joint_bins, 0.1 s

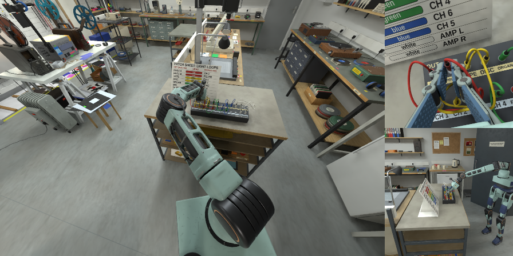R joints -28 81 -64 68 -94 -31 157, 825 -79 959, 61 -23 -76, -36 -93 0, 10. Torso joints 461. Base. Camera -4 123 1594, 64 -10 -76, -16 -99 0

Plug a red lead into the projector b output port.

129 129 128 126 127 127 130 0 128 128 128 128
